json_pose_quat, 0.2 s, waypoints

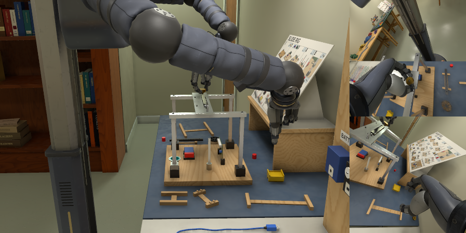R 529 -262 1034, 4 13 -99, 31 94 14, 44, tips 15 18 124, 24 76 125, 6 76 125, -10 40 66, -21 39 60. L 366 105 1078, 0 9 -100, 82 57 5, 19, tips 15 -27 125, 24 -60 125, 6 -62 125, -10 -43 56, -22 -42 51. Base. Camera 251 -1112 1362, 1 95 -30, 100 -2 -2
{"right": {"position": [0.529, -0.262, 1.034], "rotation": [0.011, 0.158, 0.985, 0.068], "gripper": 0.044, "thumb": [0.015, 0.018, 0.124], "index": [0.024, 0.076, 0.125], "middle": [0.006, 0.076, 0.125], "ring": [-0.010, 0.040, 0.066], "little": [-0.021, 0.039, 0.060]}, "left": {"position": [0.366, 0.105, 1.078], "rotation": [0.024, -0.460, -0.886, -0.041], "gripper": 0.019, "thumb": [0.015, -0.027, 0.125], "index": [0.024, -0.060, 0.125], "middle": [0.006, -0.062, 0.125], "ring": [-0.010, -0.043, 0.056], "little": [-0.022, -0.042, 0.051]}, "base": [0.000, 0.000, 0.000]}

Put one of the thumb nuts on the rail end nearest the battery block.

{"right": {"position": [0.529, -0.261, 1.033], "rotation": [0.012, 0.164, 0.984, 0.067], "thumb": [0.015, 0.017, 0.124]}, "left": {"position": [0.368, 0.106, 1.078], "rotation": [0.024, -0.459, -0.887, -0.042], "gripper": 0.024, "thumb": [0.015, -0.025, 0.125], "index": [0.024, -0.064, 0.125], "middle": [0.006, -0.066, 0.125], "ring": [-0.010, -0.041, 0.057], "little": [-0.021, -0.041, 0.052]}}
